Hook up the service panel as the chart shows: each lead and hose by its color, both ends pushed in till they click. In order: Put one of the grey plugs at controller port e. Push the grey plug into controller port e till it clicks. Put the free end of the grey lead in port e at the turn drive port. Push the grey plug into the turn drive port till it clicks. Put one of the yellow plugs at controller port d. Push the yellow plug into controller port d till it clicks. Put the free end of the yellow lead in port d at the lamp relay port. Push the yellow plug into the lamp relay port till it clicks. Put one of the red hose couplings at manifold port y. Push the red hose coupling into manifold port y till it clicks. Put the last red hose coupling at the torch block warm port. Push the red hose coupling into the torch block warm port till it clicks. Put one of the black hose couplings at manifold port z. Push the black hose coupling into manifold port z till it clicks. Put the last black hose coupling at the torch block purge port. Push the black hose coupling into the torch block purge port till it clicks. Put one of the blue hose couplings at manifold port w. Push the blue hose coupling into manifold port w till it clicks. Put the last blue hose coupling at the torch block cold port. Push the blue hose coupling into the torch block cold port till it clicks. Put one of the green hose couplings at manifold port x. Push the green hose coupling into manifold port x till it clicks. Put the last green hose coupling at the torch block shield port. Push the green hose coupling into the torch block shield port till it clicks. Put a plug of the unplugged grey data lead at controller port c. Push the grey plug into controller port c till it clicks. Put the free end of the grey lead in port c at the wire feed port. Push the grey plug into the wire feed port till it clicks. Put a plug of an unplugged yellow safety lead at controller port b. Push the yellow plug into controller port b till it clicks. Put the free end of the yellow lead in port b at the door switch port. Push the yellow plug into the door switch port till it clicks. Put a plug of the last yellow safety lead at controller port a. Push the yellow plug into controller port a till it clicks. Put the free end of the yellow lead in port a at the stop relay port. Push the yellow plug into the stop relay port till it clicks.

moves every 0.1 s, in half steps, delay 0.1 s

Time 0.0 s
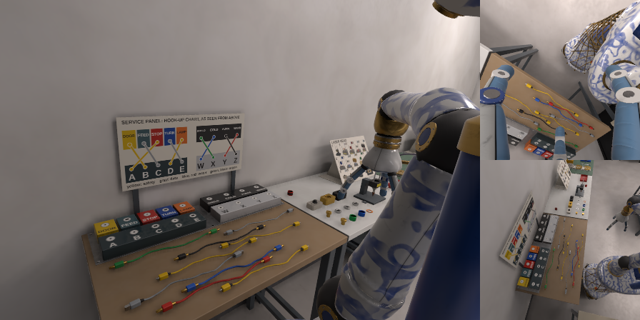C517 R596567407500600500429500430142t500418647i571541647m429541647e573512330

hold
R500494500
R500480500e500482500
R500464500e500464500
R500454500e500456500
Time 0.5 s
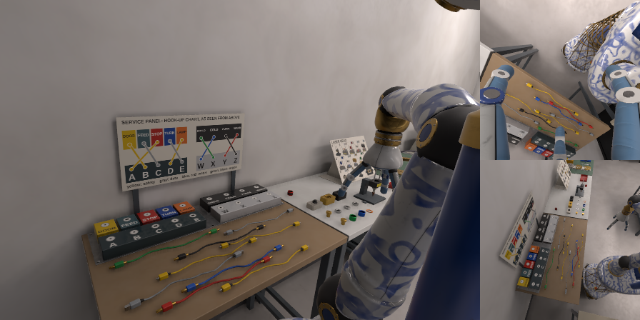C517 R596563407500600500429500430142t500418647i571541647m429541647e573508330

R500450500e499458502
R500452500e499458502
R500460500e500460500
R500464500e500460500
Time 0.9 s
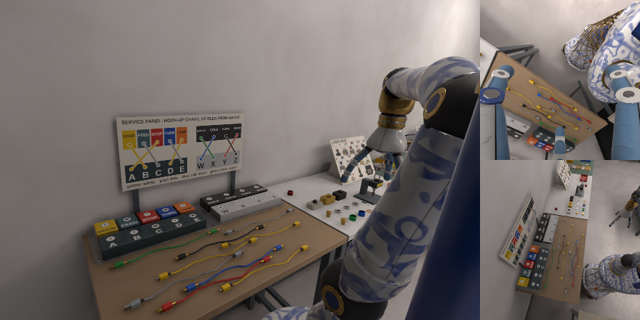C517 R596553407500600500429500430142t500418647i571541647m429541647e573499330

R500474500e501460498
hold
hold
hold
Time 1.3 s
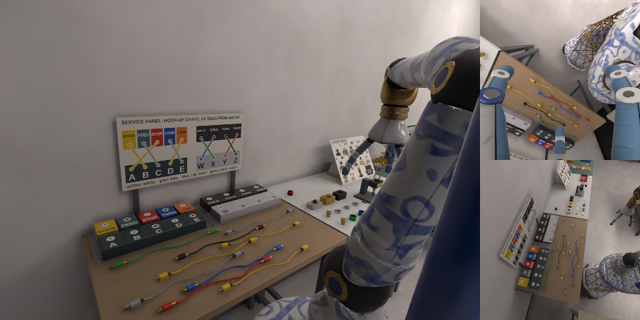C517 R596550407500600500429500430142t500418647i571541647m429541647e573494330

hold
hold
R496500502499508502500t500503500i497498500m503499500
R489504505497518505500t500509500i493496500m507496500
R476514511494534508500t500512500i490494500m510494500
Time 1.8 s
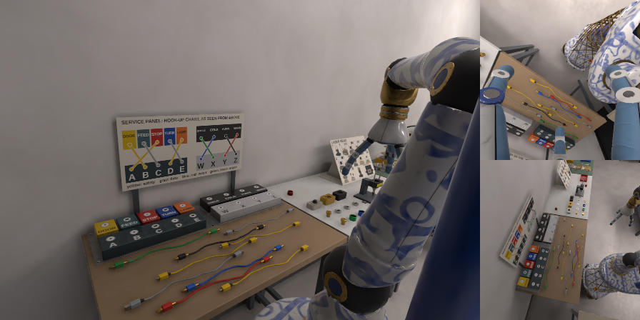C517 R595550408499600499426499433142t500420647i569539647m431540647e572494331

R462522513492546509500t500510500i491495500m509494500
R450530517489554509500t500507500i491495500m509495500
R442536522488558511500t500505500i491495500m509495500
R438538524486560510500t500505500i491495500m509495500
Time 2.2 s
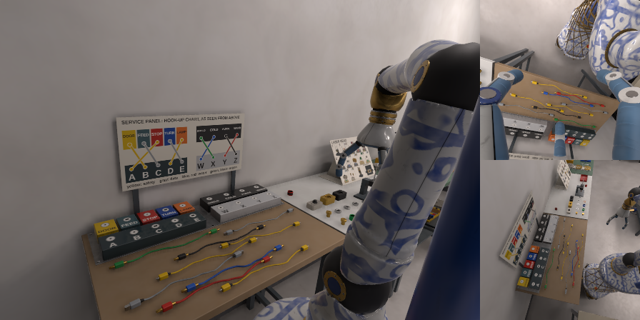C517 R586555411491599494407489464115t500433647i556533647m444533647e567492338

R438538521483560511500t500506500i491495500m509495500
R436538520483560511500t500507500i491495500m509495500
R439538519482558509500t500508500i491494500m509495500
R440540515480558508500t500508500i490494500m510494500
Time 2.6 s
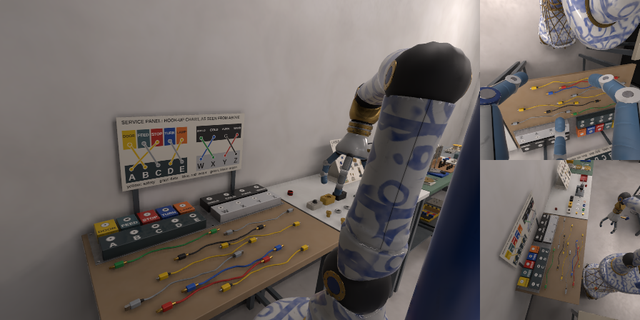C517 R572564416480597488402481510093t500441647i545526647m455526647e563492347

R441542513478558507500t500508500i490494500m510494500
R441544509477558506500t500508500i489494500m510494500
R441544509475556505500t500508500i489494500m511494500
R442544507473556504500t500511500i489494500m511493500
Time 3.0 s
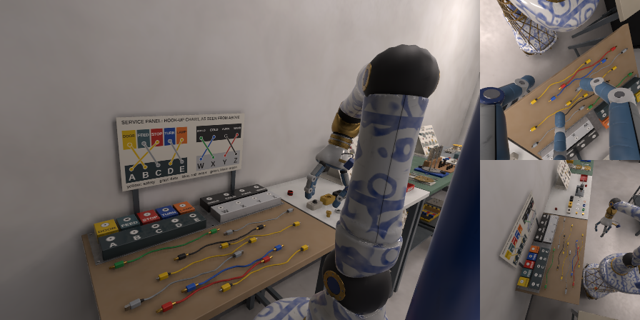C517 R558573418470594482417483554068t500452647i533519647m466519647e558492355

R441546509472556503500t500512499i489493499m511493499
R442546507472554503500t500513499i493496499m510494499
R447546508473550501500t500513500i495497500m505497500
R458552506476544501500t500512500i496498500m504498500
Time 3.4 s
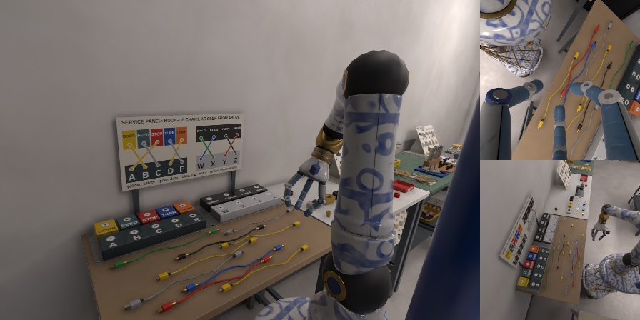C517 R547582420461589478443495582042t500465646i523513647m478512647e555493361

R471552504480534501500t500503500i498499500
R484544502487522501500t500507497i487492495m513493495
R496530499493510500500t500502500i499499500m501500500
R500514500497504501500t500504499i496498498m504498498
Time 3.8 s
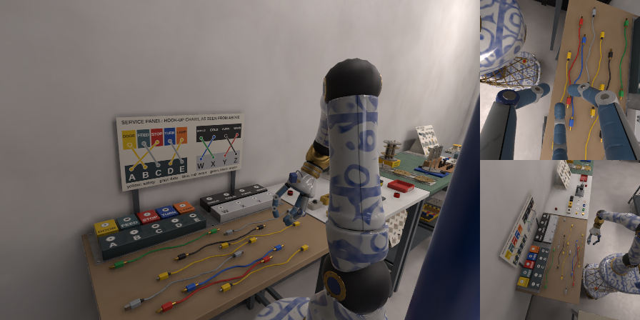C517 R540593421454585474466510594021t500476645i514508645m486508645e550496371

Rt500512496i487493493m512493493
Rt500501501i504502501m496502501
hold
Rm490506505
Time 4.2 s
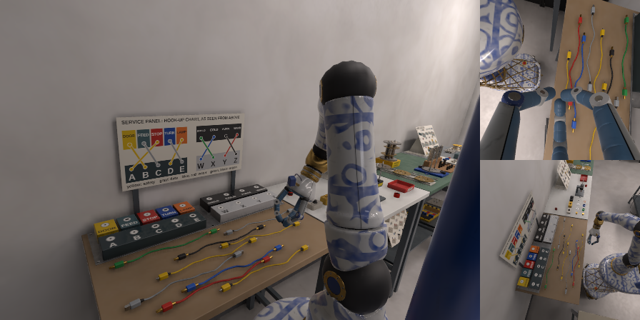C517 R540594421454585474467511594014t500482645i512507643m489507643e549496372

Ri504503502 B504495498
B512486494
B520476491
B526467488
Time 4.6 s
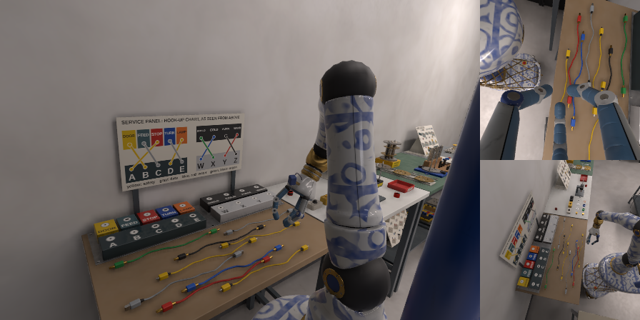C517 R541594426454585475468510594027t500478647i519511647m482511647e551496379

B531460484
B536455482
B539451481
B539451481
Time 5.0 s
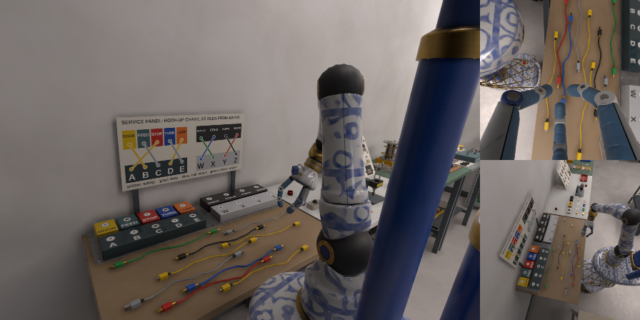C517 R549594451453585477473511596027t500478647i519511647m482511647e557496405

R501500498 B538452481
B535456483
B531461485
B524469488
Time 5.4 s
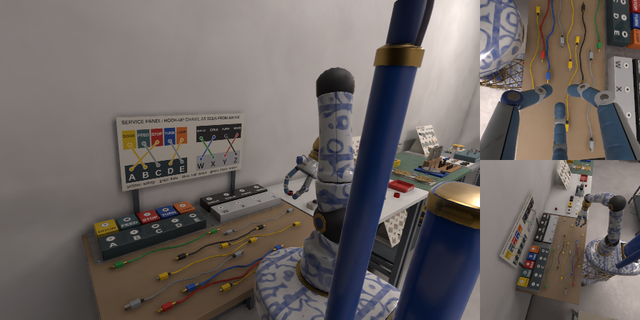C517 R559594477451585480478511597027t500478647i519511647m482511647e564496429

B518477491
B510488495
hold
hold
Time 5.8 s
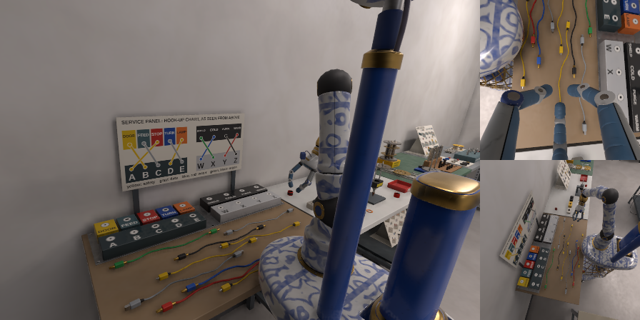C517 R563594487451585481480511597027t500478647i519511647m482511647e566496437

hold
hold
hold
hold
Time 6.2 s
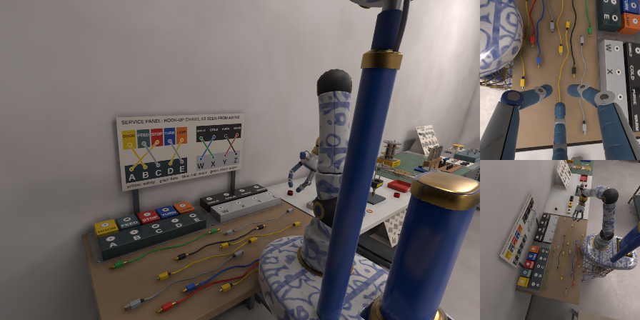C517 R563594487451585481480511597027t500478647i519511647m482511647e566496437

R492504502494508501500
R481512504486516500500
R458524506476528501500
R437534508466538501500
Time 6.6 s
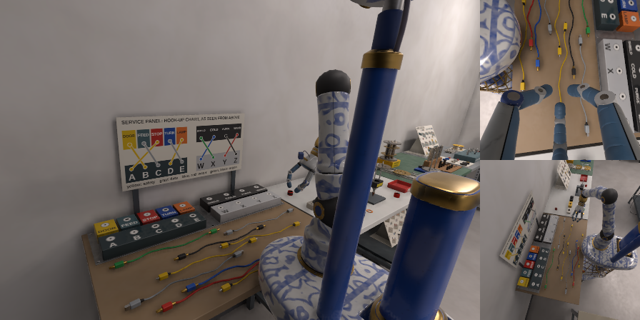C517 R560596487449583479489518598027t500478647i519511647m482511647e564498441

R423544511460544499500
R416548511455546499500
R413550512453546498500
R410550512452546497500
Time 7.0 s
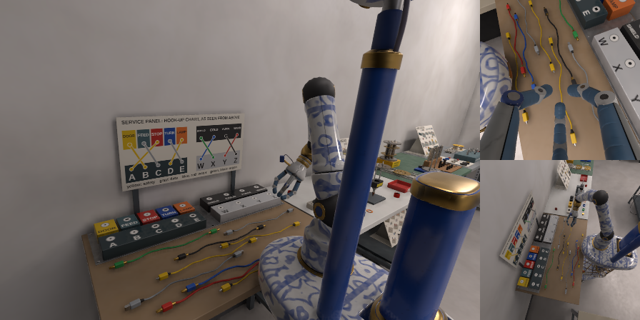C517 R543605489441576471519548586027t500478647i519511647m482511647e556505453

R410550512450544496500
R414550510450542496500
R421550507453538495500
R432548505460532495500
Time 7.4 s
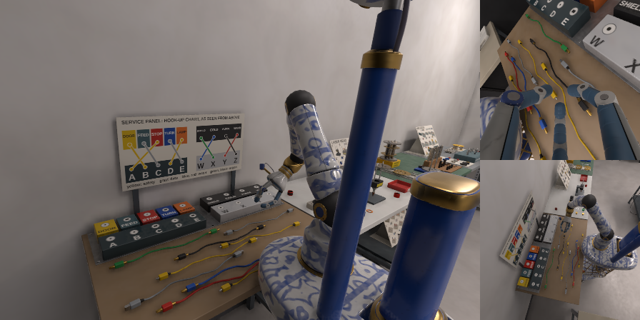C517 R523616492434565463544573552027t500478647i519511647m482511647e546517464

R453538502473522497500
R472526498485514497500
R489512498
hold
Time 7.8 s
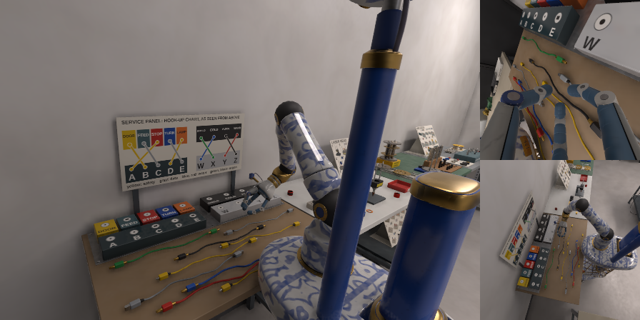C517 R514623492431561461552580531027t500478647i519511647m482511647e543522468

R500500500
hold
hold
R495506497
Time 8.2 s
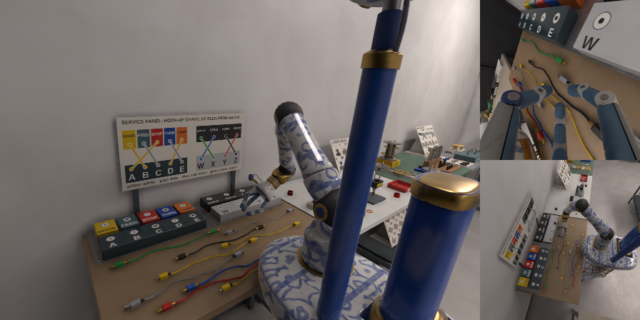C517 R514624492430561461552580531027t500478647i519511647m482511647e543522468

R489516491499500502500e486510503
R478528483
R471538476
R468542472
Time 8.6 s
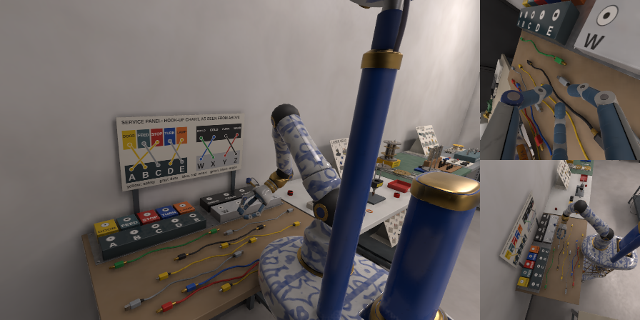C517 R510629488430560461551580530027t500478647i519511647m482511647e539525469

R468544472499498502500
R469542474
R473536479
R478526483
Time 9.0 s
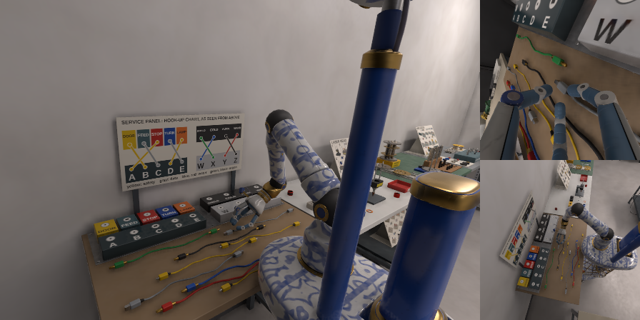C517 R503638483430559460550581530027t500478647i519511647m482511647e535530471

R482520488
R487514491
R492508494
R497504498
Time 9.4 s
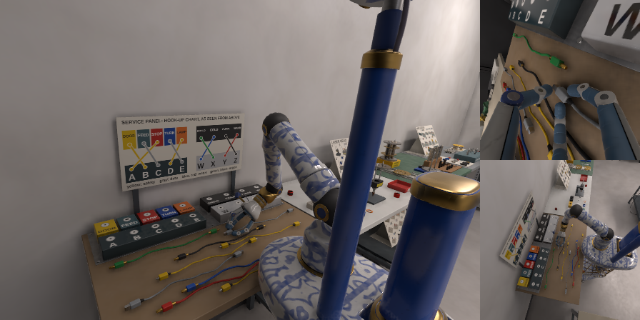C517 R500642481430559460550581530027t500478647i519511647m482511647e534532471

hold
hold
R502500501t500503500i498499500m503498500
R502502501t500505500i496498500m505497500
Rt500505500i496498500
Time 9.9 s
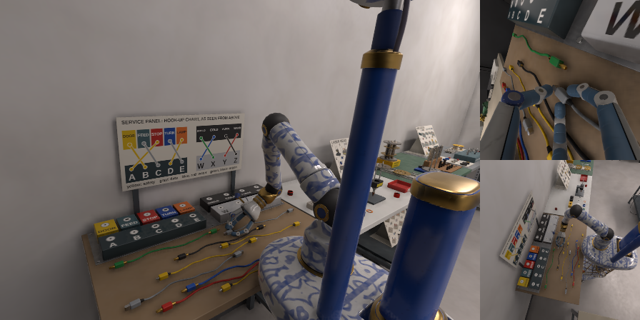C517 R500642481430559460551581530022t500481647i517510647m484509647e534533471

R499502502t500505500i496498500m505497500
R499502502t500505500i496498500m505497500
R501502503t500505500i500501500m501500499
Rt500505500i500501500
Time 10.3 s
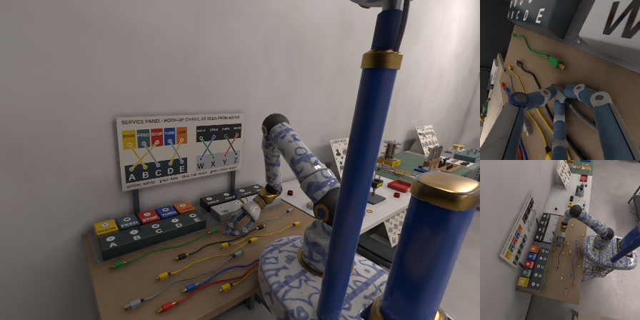C517 R500643482430559460551581530013t500487647i515507647m486506648e534533472

Rt500505500
Rt500505500
Rt500502500i499501500
Rt500504497i493497497m507497497
Rt500508495i488494494m512494494
